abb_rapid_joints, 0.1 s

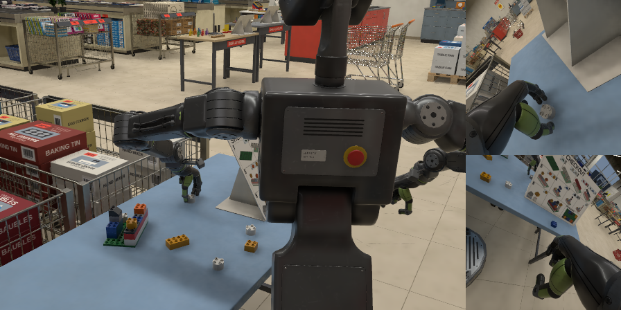R joints -28 74 -3 129 65 -39 -9, 311 -276 102, 0 0 -100, 71 71 0, 26, tips 16 18 106, 16 76 108, 6 43 74, -10 40 67, -21 39 60. L joints 59 56 -90 72 88 -24 -11, 544 355 24, 0 0 -100, -92 40 0, 47, tips 15 -16 124, 24 -78 125, 6 -77 125, -10 -41 66, -21 -39 59. Torso joints 468. Base. Camera -972 184 748, 94 2 -35, 2 -100 2
T_ROB_R: MoveAbsJ [-27.9,74.4,-2.6,128.5,64.6,-38.9,-9.2], vmax, fine, tool0;
T_ROB_R: g_MoveTo 26.2;
T_ROB_R: Set_thumb [16.0,18.4,106.3];
T_ROB_R: Set_index [16.4,75.8,107.6];
T_ROB_R: Set_middle [6.4,43.3,74.1];
T_ROB_R: Set_ring [-10.2,40.4,66.5];
T_ROB_R: Set_little [-21.2,38.7,59.7];
T_ROB_L: MoveAbsJ [59.2,56.1,-90.0,72.1,88.2,-23.7,-11.2], vmax, fine, tool0;
T_ROB_L: g_MoveTo 47.1;
T_ROB_L: Set_thumb [14.7,-15.5,124.2];
T_ROB_L: Set_index [23.6,-77.8,124.9];
T_ROB_L: Set_middle [6.4,-77.4,124.9];
T_ROB_L: Set_ring [-9.8,-40.7,65.7];
T_ROB_L: Set_little [-21.4,-39.5,59.5];
Set_torso [467.7];
Set_base [0.0,0.0,0.0];

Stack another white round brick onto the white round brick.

T_ROB_R: g_MoveTo 26.7;
T_ROB_R: Set_thumb [16.9,17.7,106.0];
T_ROB_R: Set_middle [6.4,43.3,74.2];
T_ROB_R: Set_ring [-10.3,40.4,66.5];
T_ROB_R: Set_little [-21.8,39.4,59.0];
T_ROB_L: g_MoveTo 41.9;
T_ROB_L: Set_thumb [14.7,-21.6,124.2];
T_ROB_L: Set_index [23.6,-72.3,124.9];
T_ROB_L: Set_middle [6.4,-72.0,124.9];
T_ROB_L: Set_little [-21.2,-39.5,59.6];
